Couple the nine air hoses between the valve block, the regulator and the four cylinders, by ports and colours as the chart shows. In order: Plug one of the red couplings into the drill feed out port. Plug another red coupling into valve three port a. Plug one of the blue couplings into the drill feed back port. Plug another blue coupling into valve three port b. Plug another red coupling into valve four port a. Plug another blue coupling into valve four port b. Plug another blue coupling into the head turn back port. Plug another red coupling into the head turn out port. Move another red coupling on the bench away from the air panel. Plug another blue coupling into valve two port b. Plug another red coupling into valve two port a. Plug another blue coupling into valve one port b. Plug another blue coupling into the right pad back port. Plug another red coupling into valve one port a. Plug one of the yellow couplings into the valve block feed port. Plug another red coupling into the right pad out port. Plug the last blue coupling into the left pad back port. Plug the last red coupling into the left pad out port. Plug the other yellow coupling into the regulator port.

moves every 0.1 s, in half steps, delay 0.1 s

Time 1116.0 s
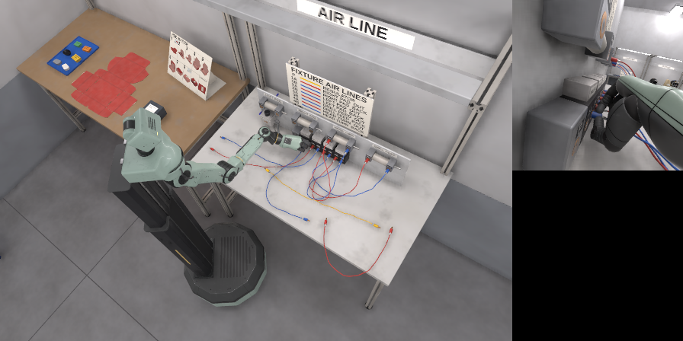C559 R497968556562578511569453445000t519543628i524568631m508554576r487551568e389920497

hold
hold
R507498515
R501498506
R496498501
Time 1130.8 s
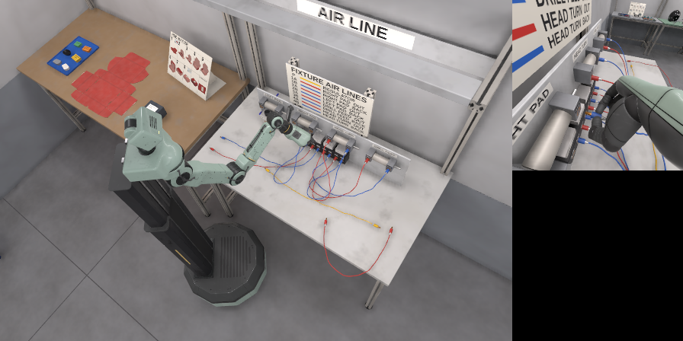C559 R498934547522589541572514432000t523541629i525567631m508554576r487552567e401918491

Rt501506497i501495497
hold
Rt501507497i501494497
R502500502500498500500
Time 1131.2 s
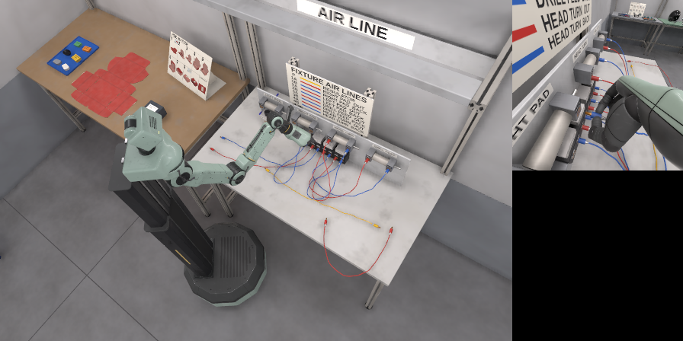C559 R498934547522588541572514432001t523541629i525567631m508554576r487552567e401918491

R505500503502494500500i501493497
R507500503502494500500
R507500503500494500500
R507500503500494500500
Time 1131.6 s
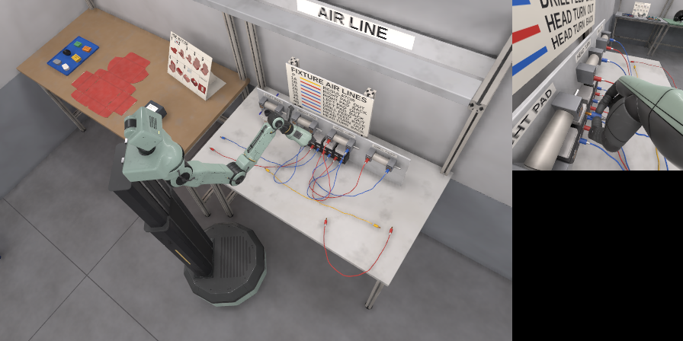C559 R499934548520588543575514435001t523541629i524567631m508554576r487552567e402918491

R505500503
R505500505502498500500
R505500505
hold
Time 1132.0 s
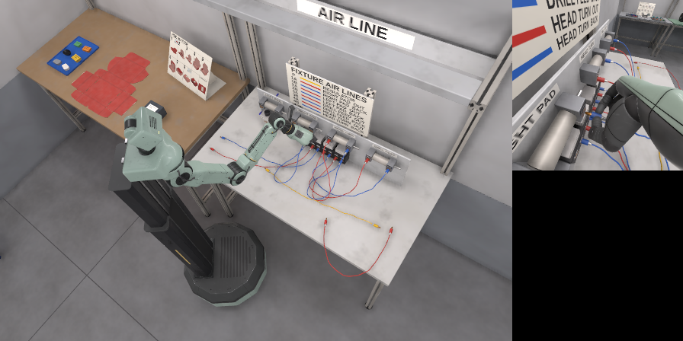C559 R500934549520588544576514437001t523541629i524567631m508554576r487552567e403917491

R502500502
hold
R500500502
R500500502
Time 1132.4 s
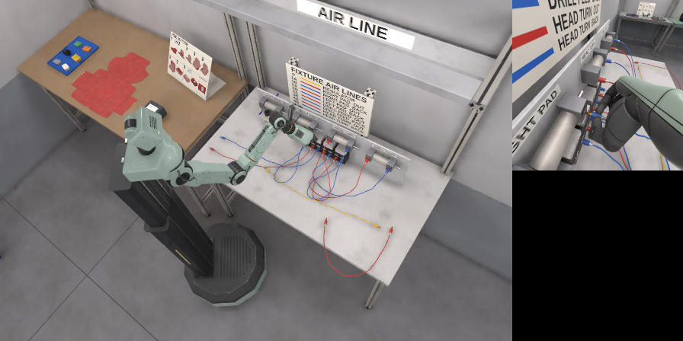C559 R500934549520588544576514437001t523541629i524567631m508554576r487552567e403917491

R502500502
R502500502
hold
R502500502
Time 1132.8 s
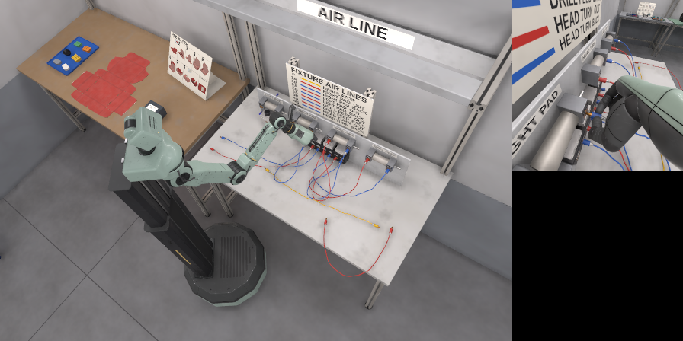C559 R501934550520588544576514437001t523541629i525567631m508554576r487552567e403917491

R503500504
R503500504t502508496
R503500504
Rt502509495i501492496
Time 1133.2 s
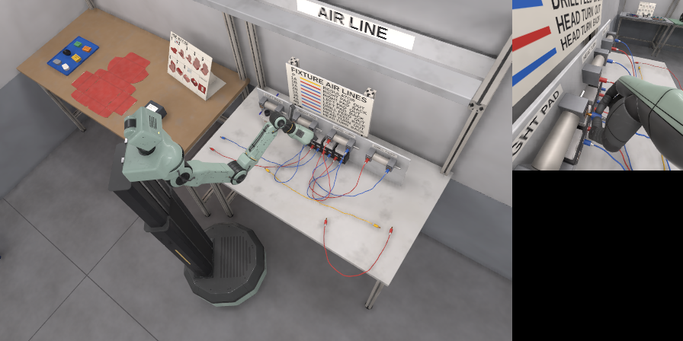C559 R501934550520588544576514437001t523541629i525567631m508554576r487552567e403916492

R500500500t502511495i502491495
Ri502490495
hold
R502500500
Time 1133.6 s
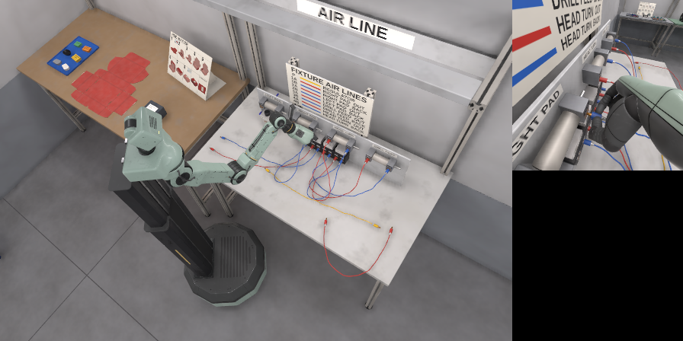C559 R501934550520588544576514437001t523541629i525567631m508554576r487552567e403916491

hold
hold
Rt503515492i503488493
Rt504521488i504481488m500500501r500500501
Rt504525485i503478485
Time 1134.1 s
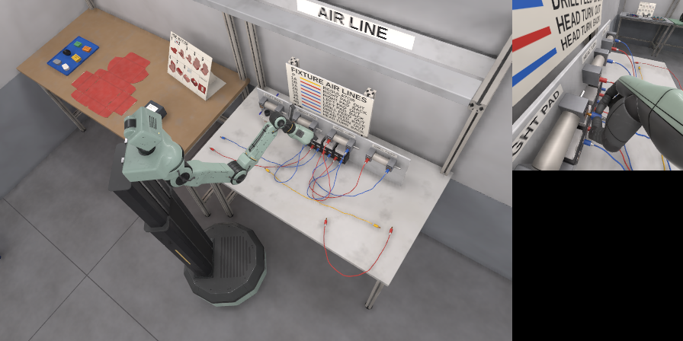C559 R501934550520588544576514437000t523541629i528567631m508554576r487552567e403916491

R502498502i502478484
Rt504526485i504477485m500500499r500500499
R504500501
R504500501i505478485
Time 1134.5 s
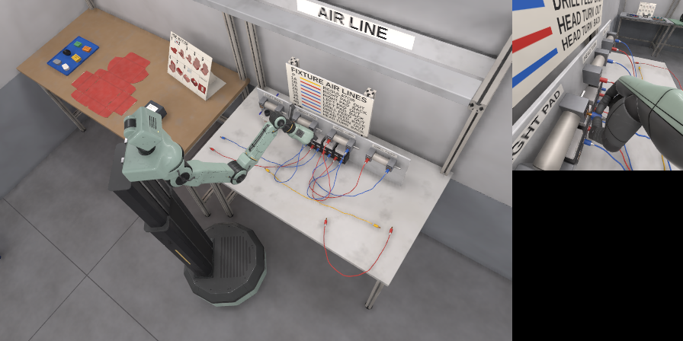C559 R501934550520588544576514437000t522541629i525566631m508554576r487552568e403916492

R505498503
R507498505
R507498507
R507498507
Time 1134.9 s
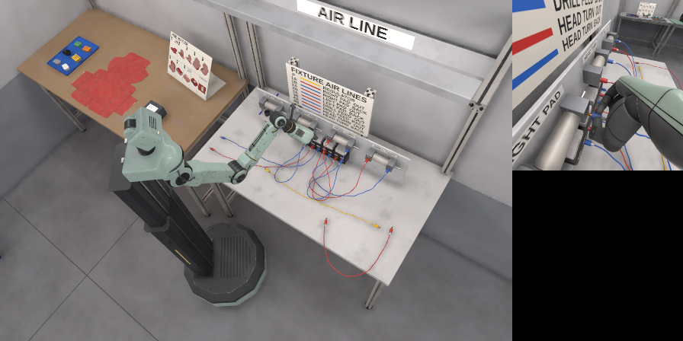C559 R501934551520588544576514437000t522541629i525566632m508554575r487552567e404916492

R507498507
R508498509
R510500510
R510500510
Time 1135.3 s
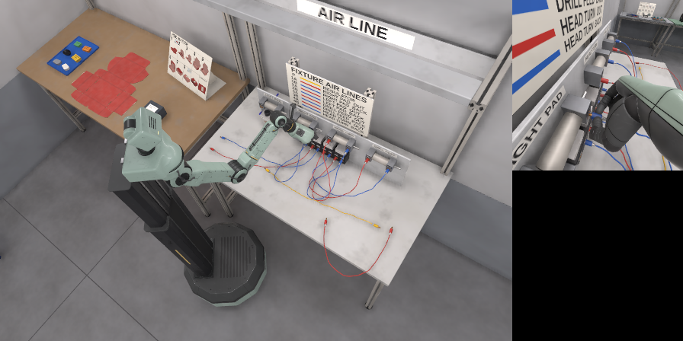C559 R502934551520588544576514437000t521541629i525566632m508554575r487552567e404915493

R510500512
R510500512
R511500514
R511502516t507526484
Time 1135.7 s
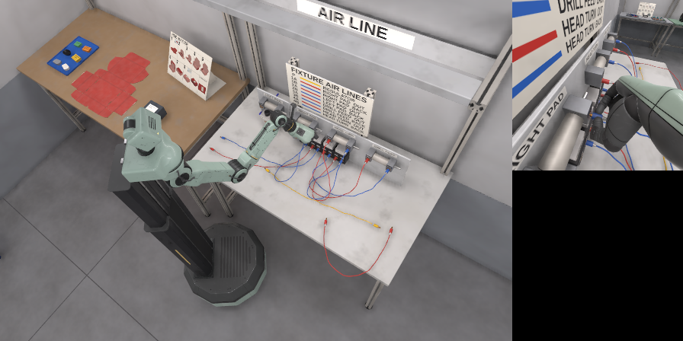C559 R502933552520588544576514437000t520542629i525566632m508554575r487552567e405915493

R513502516
R513502516t505525485i505477483
R513502516
R511502516
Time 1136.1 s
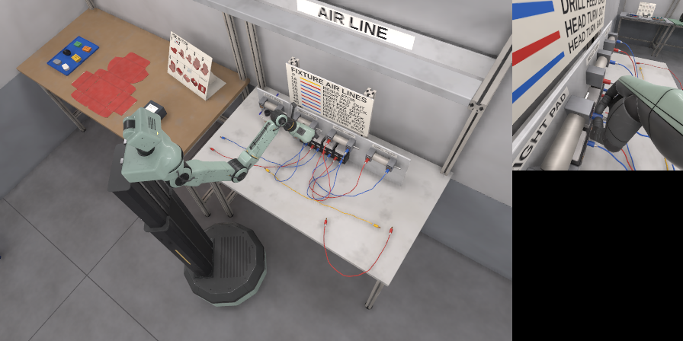C559 R503934553520588544576514437000t520542629i525566632m508554575r487552567e405914494

R511502516
R513502518
R514502520
R514502520
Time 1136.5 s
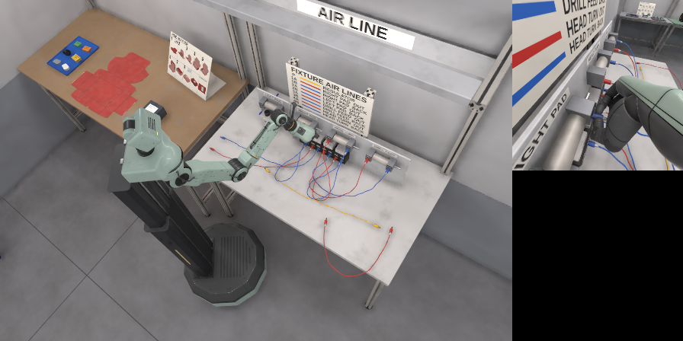C559 R503933553520588544576514436000t519542628i525566632m508554575r487552567e406914494

hold
R513502518
hold
R513502518
R513502516
R508502511
R501502504
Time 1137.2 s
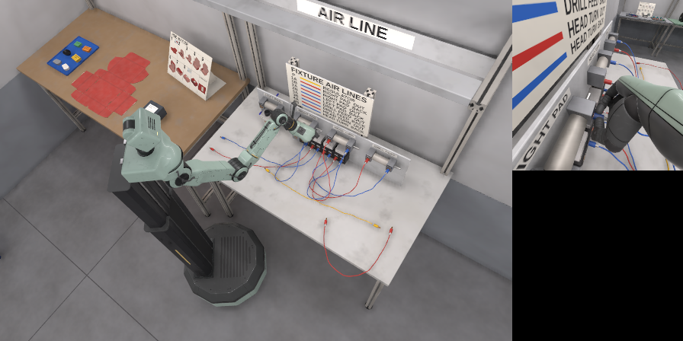C559 R503933553520588544576514436000t518542628i525567632m508554575r487552567e406914494

R495502497
R493502493
hold
hold
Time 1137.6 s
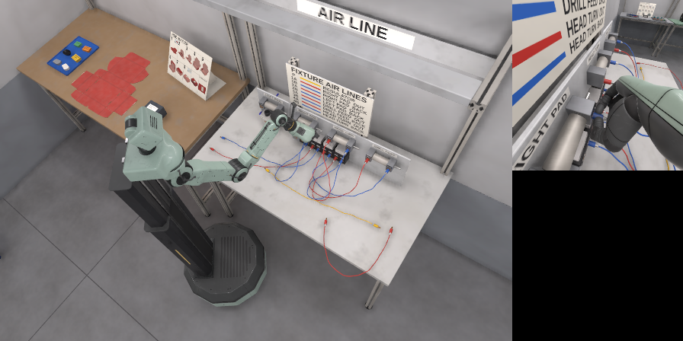C559 R503934553520588544576514437000t520542629i525566632m508554575r487552567e405915493

hold
hold
R496500499t503518490i503482488
R498500498t501505498i501494497
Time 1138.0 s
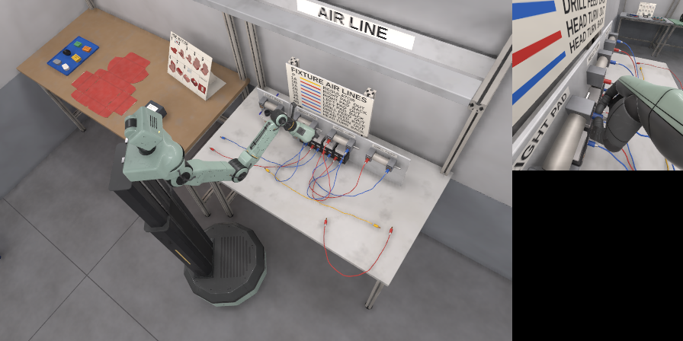C559 R502934553520588544576514437000t520542629i525566632m508554575r487552567e405915493

Rt500499500i499500500
R498502500i500501500
Rt500499500i500501500
R498502500i500501500
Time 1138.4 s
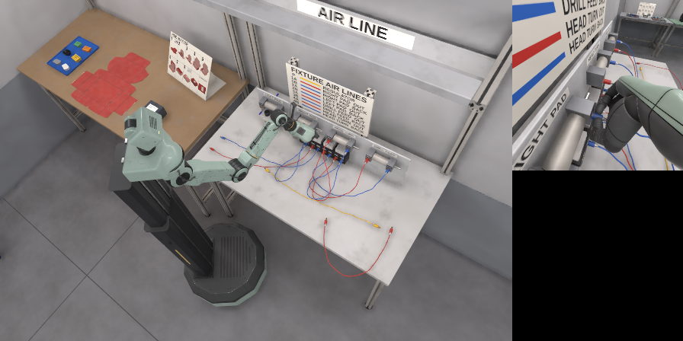C559 R502933553520588544576514437002t520540629i525568632m508554575r487552567e405914494

Rt500497500i500503500
Rt501493500i499509499m500499505r500498504
Rt501490500i498513498m500499507r500497507
Rt501495500i498508499m500500507r500498509
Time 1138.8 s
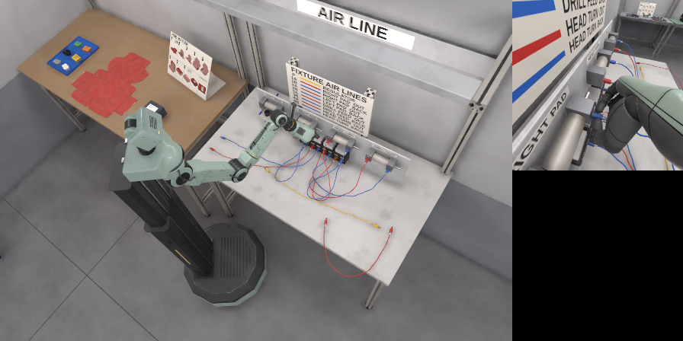C559 R502934553520588544576514437012t521533629i524577631m508553580r487550571e405915493

R500498498t501500500i499502500m500500507r500499507
R497488492t501503500i500498500m500500506r500500505
R494476487m500499505
R488462476498498500500r500500502
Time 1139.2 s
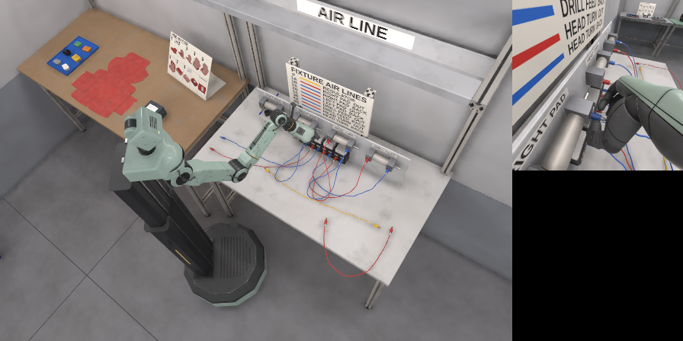C559 R501931551520588544576514437013t522534629i523578631m508553588r487549579e405915493

R480454465498496498500
R471454448498494498500m500500501
R464460435498494498500
R465468427498494498500
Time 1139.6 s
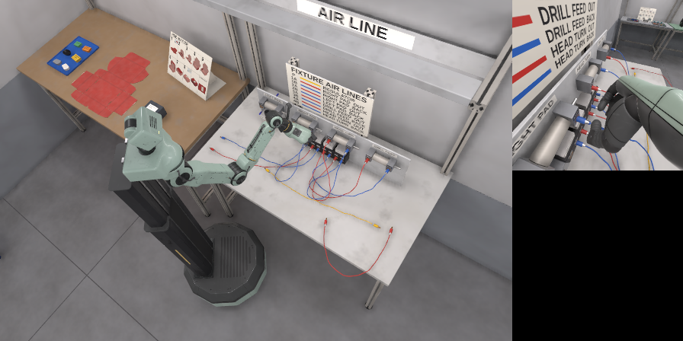C559 R495921541520588543579512439012t522534629i523578631m508552589r487549580e402918488

R466476423498494500500
R468480418498494500500
R471484416498494498500
R479492414498492498500
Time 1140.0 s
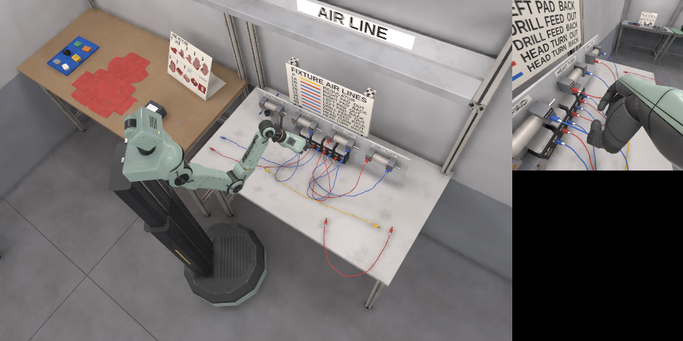C559 R488916523519588543581510443012t522534629i523578631m508552589r487549580e398924479

R489498411498492498500
R501506411498492498500
R509514413498492498500
R518524418498494500500
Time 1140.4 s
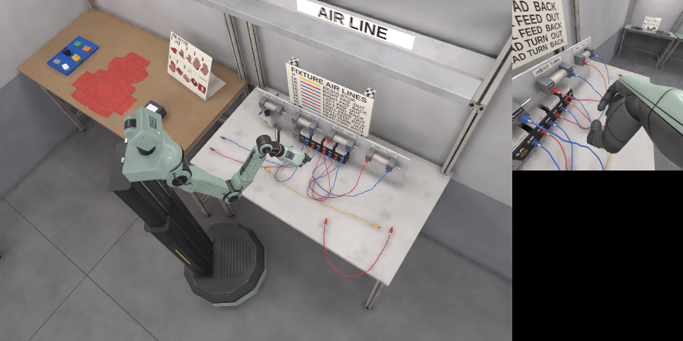C559 R487918503518588543585508448012t522534629i523578631m508552589r487549580e394928468

R527530420498494498500
R531534424498494498500
R534534425500496498500
R534538425500496498500
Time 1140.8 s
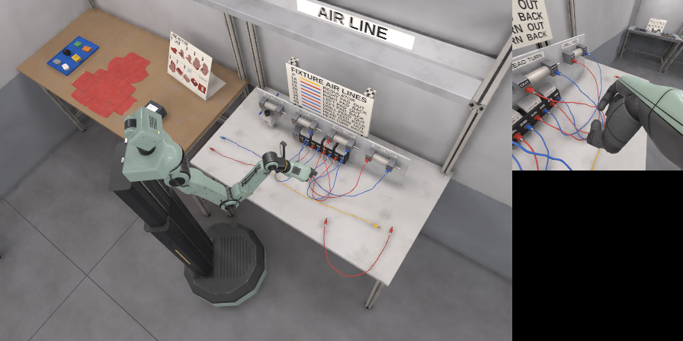C559 R494925486516589543588507452012t522534629i523578631m508552589r487549580e393930460

R534540427497494496500
R534542429497494496500
R535544431497496496500
R533548433497496496500
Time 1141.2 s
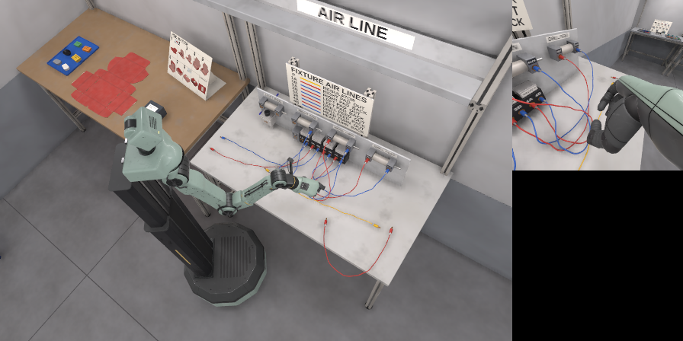C559 R501934470515589543590505457012t522534629i523578631m508552589r487549580e392930454

R531550434499494496500
R528556436499494496500
R524560439497494496500
R521566444497496496500
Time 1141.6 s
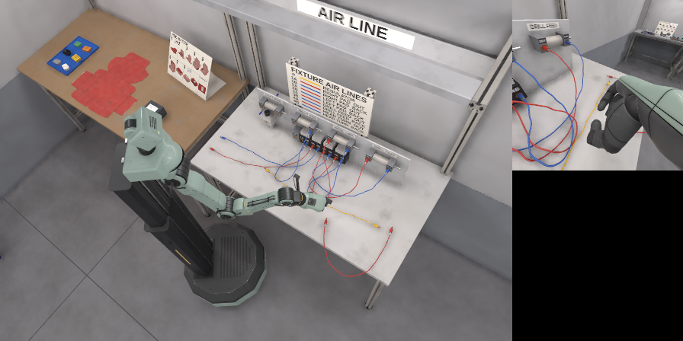C559 R507947455515589543592503462012t522534629i523578631m508552589r487549580e391930448

R517572448497496496500
R515576455498494498500
R515576459498494498500
R514570465497496496500
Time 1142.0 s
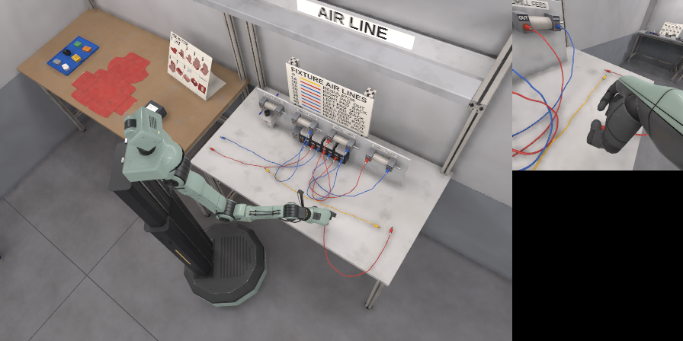C559 R511963445514589543594502466012t522534629i523578631m508552589r487549580e391930445

R510562474497496496500
R507546483
R504530489
R501516494498500498500
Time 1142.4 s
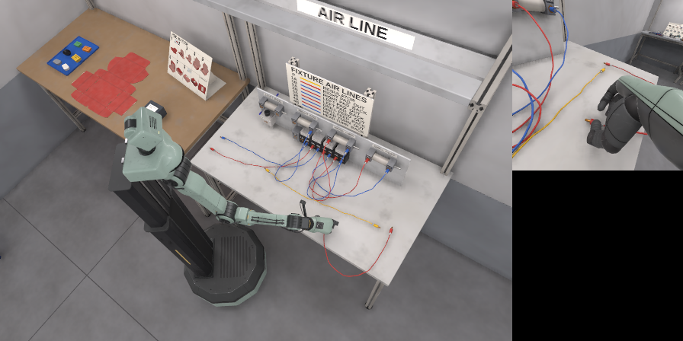C559 R513974440514590542595500468012t522534629i523578631m508552589r487549580e392929443

R500506498
R500500500500500500500
R500500502
hold
R500504502
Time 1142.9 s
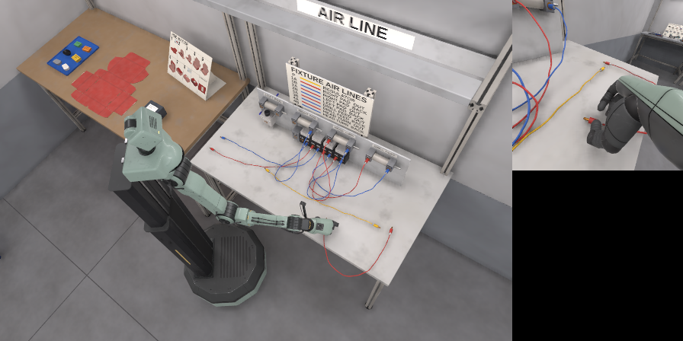C559 R513974440514590542595500468012t522534629i523578631m508552589r487549580e392930443

R500506502500498500500
R500508502500496500500
R500510502
R500512502500498500500
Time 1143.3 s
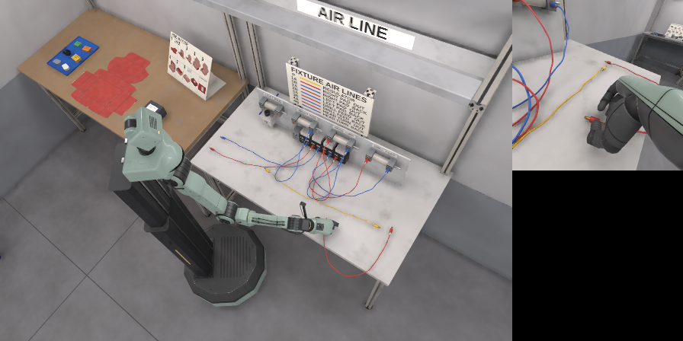C559 R513976440513590542595500470012t522534629i523578631m508552589r487549580e392929443

R498512502500496500500
R500510502
R500508502500498500500
hold
